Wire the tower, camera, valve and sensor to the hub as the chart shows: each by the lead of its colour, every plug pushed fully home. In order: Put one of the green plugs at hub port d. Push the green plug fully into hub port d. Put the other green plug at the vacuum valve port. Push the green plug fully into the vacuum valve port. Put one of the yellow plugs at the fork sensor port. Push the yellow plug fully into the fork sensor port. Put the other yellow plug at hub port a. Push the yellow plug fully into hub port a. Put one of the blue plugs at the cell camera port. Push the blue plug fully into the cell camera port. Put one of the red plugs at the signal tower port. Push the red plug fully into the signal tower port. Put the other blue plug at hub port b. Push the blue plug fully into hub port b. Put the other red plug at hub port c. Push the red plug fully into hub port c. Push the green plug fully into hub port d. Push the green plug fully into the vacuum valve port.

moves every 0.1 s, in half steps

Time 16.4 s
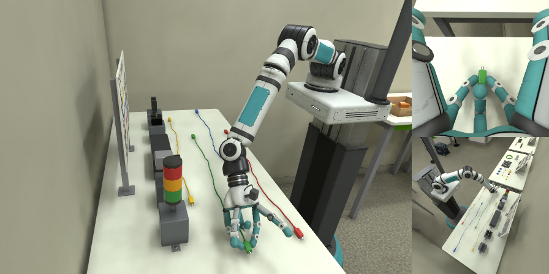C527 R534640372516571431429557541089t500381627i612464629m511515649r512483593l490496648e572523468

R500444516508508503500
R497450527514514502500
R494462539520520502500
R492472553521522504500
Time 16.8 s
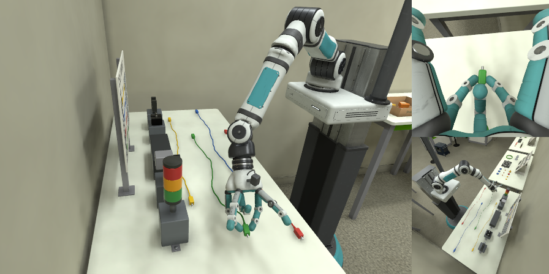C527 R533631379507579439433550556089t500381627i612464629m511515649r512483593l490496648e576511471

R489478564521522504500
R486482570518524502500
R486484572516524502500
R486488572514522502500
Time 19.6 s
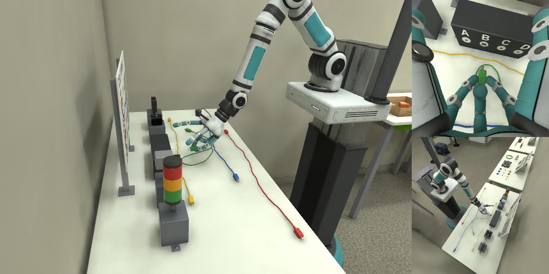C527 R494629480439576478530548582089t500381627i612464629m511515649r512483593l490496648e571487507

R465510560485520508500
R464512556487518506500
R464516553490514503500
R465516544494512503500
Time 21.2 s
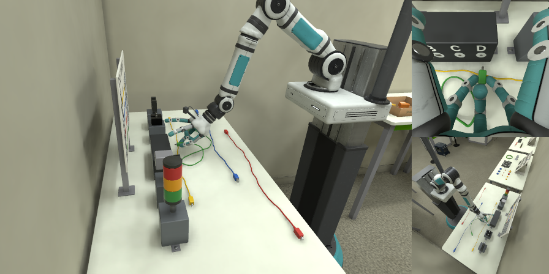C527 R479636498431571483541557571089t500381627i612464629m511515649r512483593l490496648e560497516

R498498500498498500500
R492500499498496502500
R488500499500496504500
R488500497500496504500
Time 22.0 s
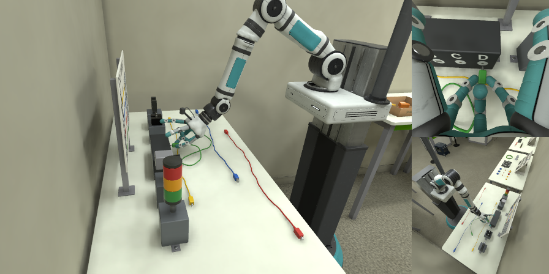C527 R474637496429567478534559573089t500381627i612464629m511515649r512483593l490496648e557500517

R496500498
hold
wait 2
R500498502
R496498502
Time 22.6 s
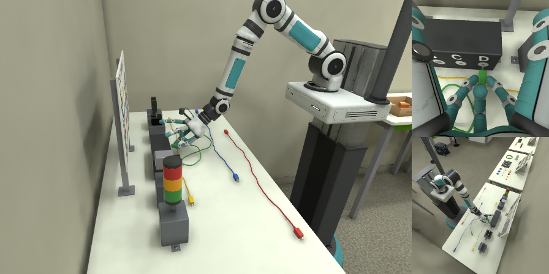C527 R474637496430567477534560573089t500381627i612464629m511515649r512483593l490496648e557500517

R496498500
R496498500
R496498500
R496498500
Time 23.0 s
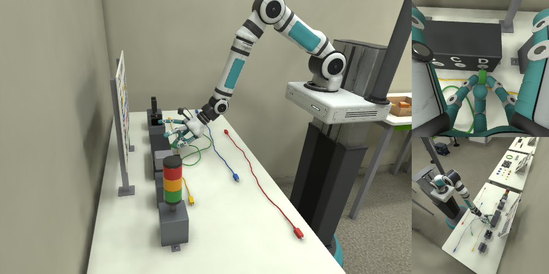C527 R472637496430567477534560573089t500381627i612464629m511515649r512483593l490496648e557501517

R496496500
R496496500
R494498499
R494498499
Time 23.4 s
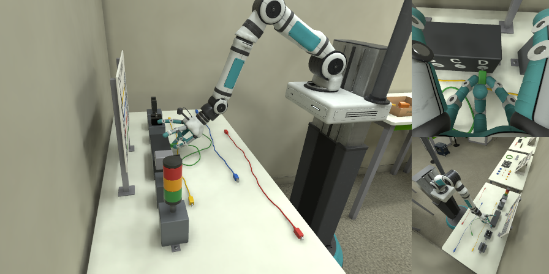C527 R471637495430567477534560573089t500381627i612464629m511515649r512483593l489496648e557501517

R494498499
R496498500
R496500500
hold
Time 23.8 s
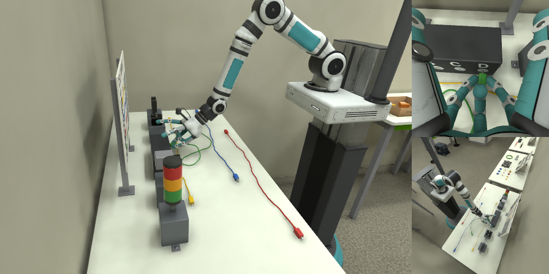C527 R470637495430567477534560573089t500381627i612464629m511515649r512483593l490496648e556502517

hold
hold
Rm496494499
Rm493489494
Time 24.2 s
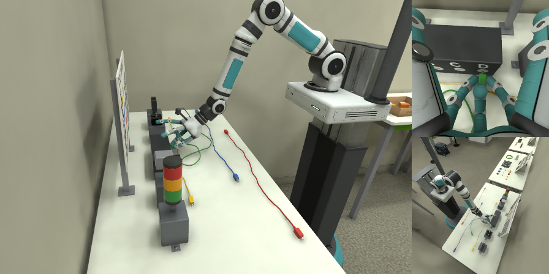C527 R470637495430567477534560573089t500381627i612464629m511515649r512483593l490496648e556502517

hold
hold
R500498500m495493495l505505497
Rl506506496
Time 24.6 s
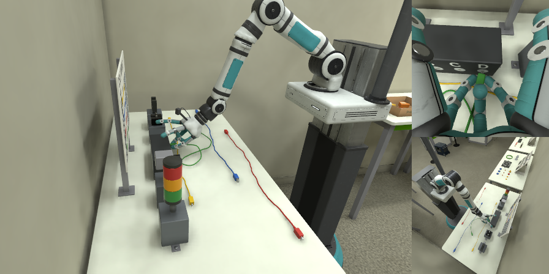C527 R470637495430567477534560573087t500381627i612464629m509513647r512483593l488494649e556502517

Rm496494496
hold
R500498502
hold
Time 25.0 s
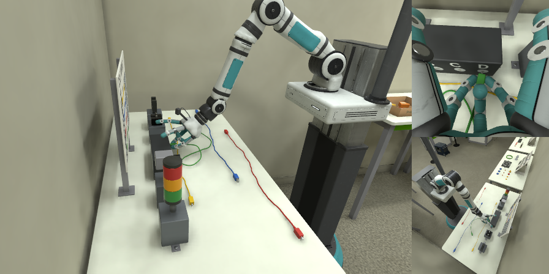C527 R470637495430567477534560573088t500381627i612464629m509513647r512483593l488495648e556502517

hold
Rl504503498
Rl512505493
hold
hold
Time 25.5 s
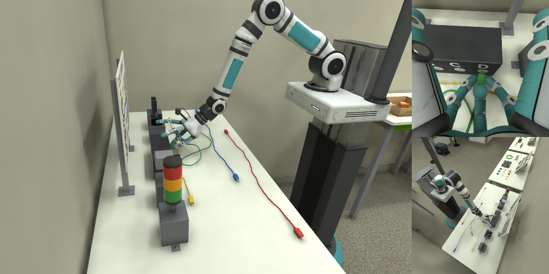C527 R470637495430567477534560573088t500381627i612464629m510513647r512483593l489494648e556502517

Rl510506494
hold
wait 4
R498498502
hold
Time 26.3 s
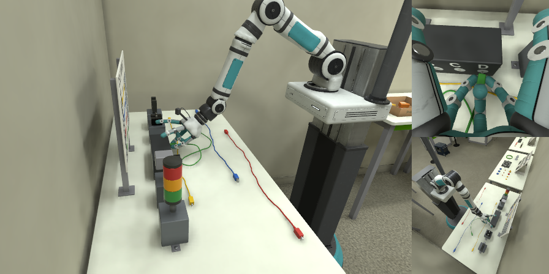C527 R470637495430568477534560573088t500381627i612464629m510513647r512483593l489495648e556502517

R496498502
hold
R494498503
hold
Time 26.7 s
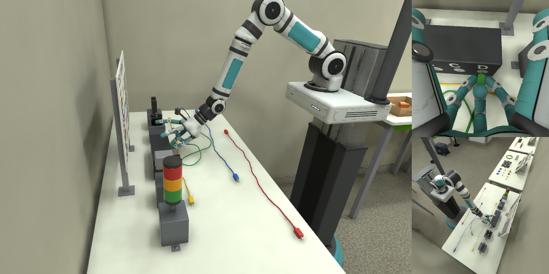C527 R469637495430568477534560573088t500381627i612464629m509513647r512483593l489495648e556502517

R494498501
hold
hold
hold
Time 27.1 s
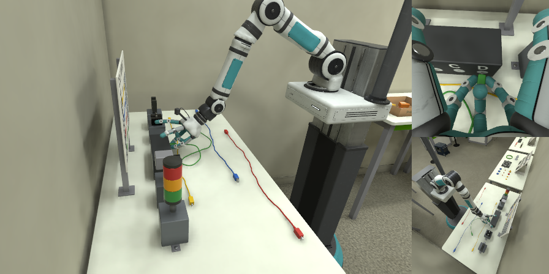C527 R469637495430568477534559573088t500381627i612464629m509514647r512483593l489496648e556502517

R494498501
hold
R492498501
hold
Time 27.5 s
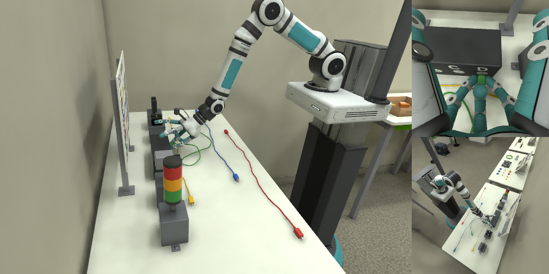C527 R468637495430568477534560573088t500381627i612464629m510514648r512483593l490495648e556502517

R494498501
R496498500
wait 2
R498498502
R500498502
hold
R502498502
hold
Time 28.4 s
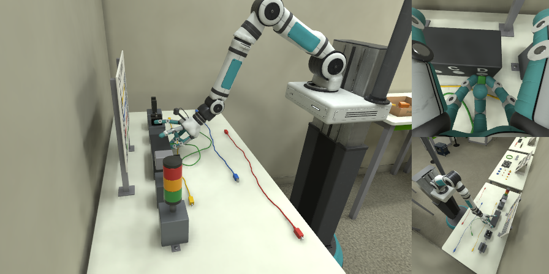C527 R468637495430567477534560573088t500381627i612464629m510514648r512483593l490495647e556503517

hold
Rm503505500l494498501
hold
Rm503505500
R502498504m504505500l494498500
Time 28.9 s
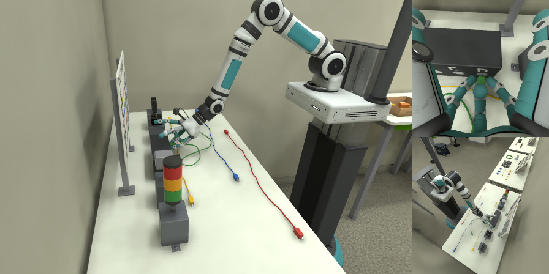C527 R468637495430567477534560573091t500381627i612464629m512518647r512483593l485493648e556502517

Rm502502500l494499500
Rl494499500
Rl496500499
hold
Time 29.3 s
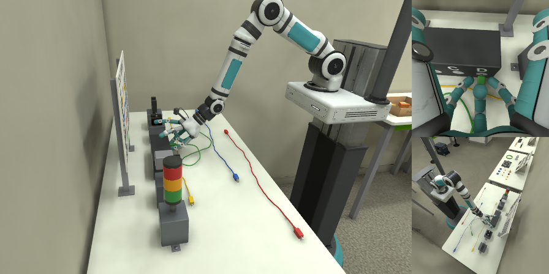C527 R468637495430567477534560573093t500381627i612464629m514520647r512483593l479492648e556502517

Rm500500499
hold
hold
R511498505500502500500
R519500508502504498500
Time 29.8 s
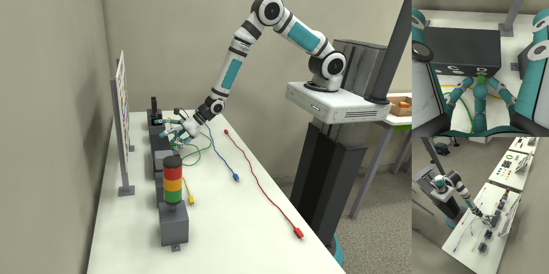C527 R469637495430567478534560573093t500381627i612464629m514520646r512483593l479493647e556502517

R525500509502506496500
R527498509502508496500
R527498509502506496500
R521498508500504496500
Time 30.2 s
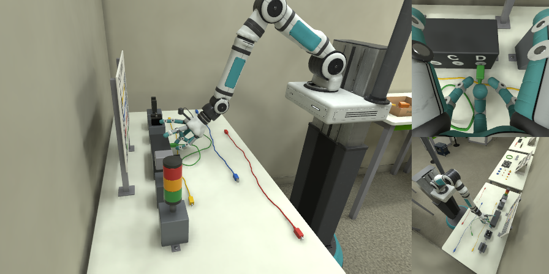C527 R474637497431570482539558572093t500381627i612464629m514520646r512483593l479493647e558500516

R513500507
R504498504500502498500
R502498502
hold
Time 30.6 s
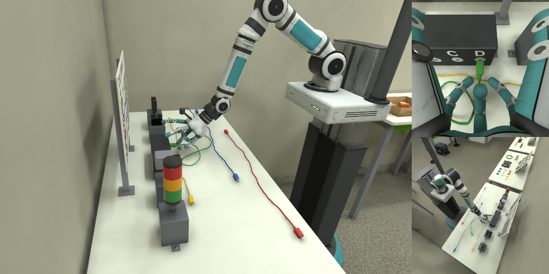C527 R476637497432571483541557571093t500381627i612464629m514520646r512483593l479493647e558499516

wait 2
Rm497495500l505502500
hold
Rm497495500l506502500
Rm496495500l506502500
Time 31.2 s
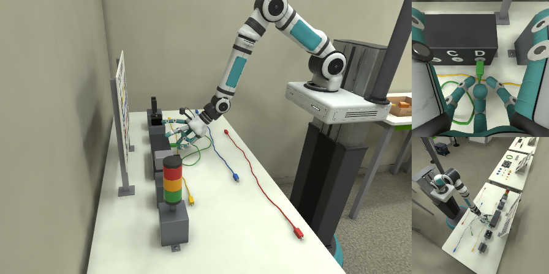C527 R476637497432571483541557571090t500381627i612464629m512516647r512483593l483494647e558499516

Rm496495500l506502500
Rm496495500
hold
hold
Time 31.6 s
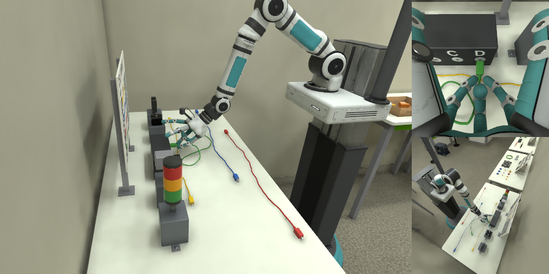C527 R476637497432571483541557571086t500381627i612464629m508511647r512483593l488496647e558499516

hold
hold
R500498500
R498498500
R496498500
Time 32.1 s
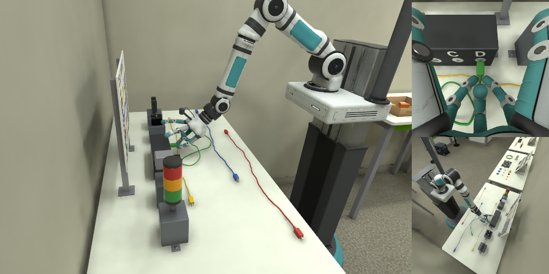C527 R475637497432571483541557571085t500381627i612464629m507510647r512483593l489496647e558499516

R496498500
R496498500l500500499
R496498500
R496498500l500499499
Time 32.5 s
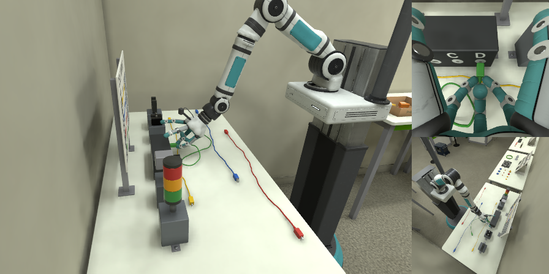C527 R475637497432571483541557571085t500381627i612464629m507510647r512483593l488497646e558499516

R494498501l501498499
R494498501m501499500l502497499
R492496501m503498500l503496500
R492496501m504497500l505495500
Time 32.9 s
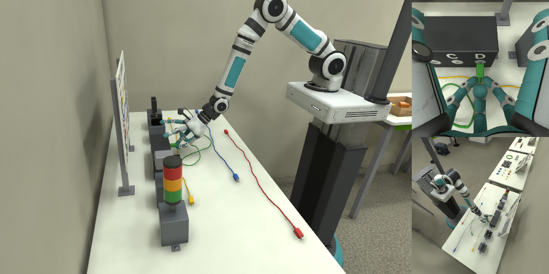C527 R474637497432571483542557571086t500381627i612464629m507511647r512483593l486497647e558500516

Rm504496500l507495500
Rm498499500l503499500
Rm495501499l505498498
R492496501m492501498l507497497
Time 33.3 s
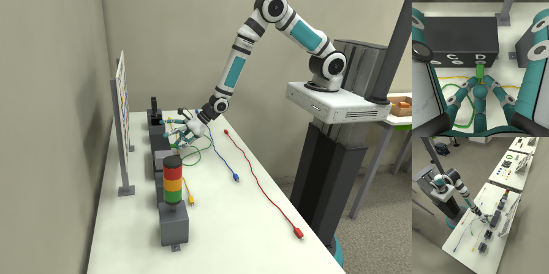C527 R474637497432571483541557571086t500381627i612464629m508511648r512483593l485499648e558500516

Rm492500497l510494496
R500498502m493499496l512494495
R504498504m495497496l513495494
R507496505
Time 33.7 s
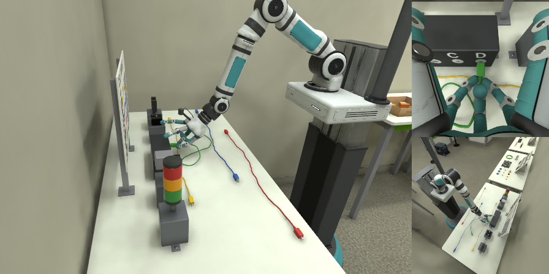C527 R475637497432571483541557571084t500381627i612464629m502511645r512483593l491495645e558500516

R507496505
Rm507499503l496502502
Rm509497503l492505504
Rm510497503l489507504
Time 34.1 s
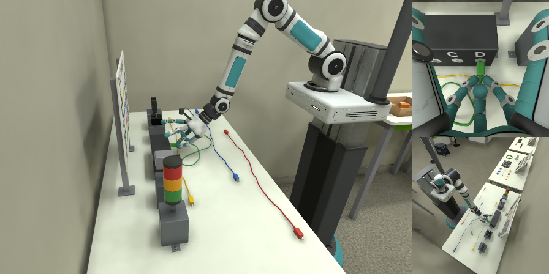C527 R475637497432571483541557571085t500381627i612464629m509509647r512483593l487497647e558499516

Rm505499501l491506503
Rm498501500l500499500
Rm496502499l505496498
R504500502m496501499
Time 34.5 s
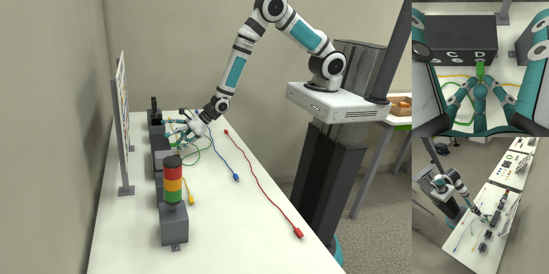C527 R475637497432571483541557571085t500381627i612464629m508510647r512483593l486497648e558499516

R504500500
Rl502499499
hold
Rl501500500
hold
Rm494492496l508503497
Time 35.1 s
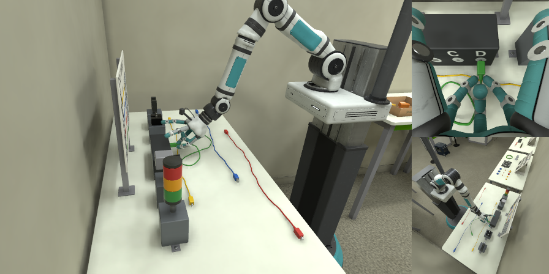C527 R475637497432571483541557571085t500381627i612464629m507510647r512483593l488496647e558499516

Rl509503496
Rm494493496
Rm493492494l510504494
Rm492491493l511505493
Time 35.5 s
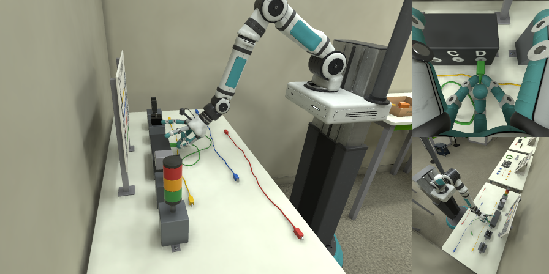C527 R476638497432571483541557571083t500381627i612464629m506507646r512483593l491497646e558499516

Rm491491493
Rl511506493
Rm490492493
Rm490492492l511507492
hold
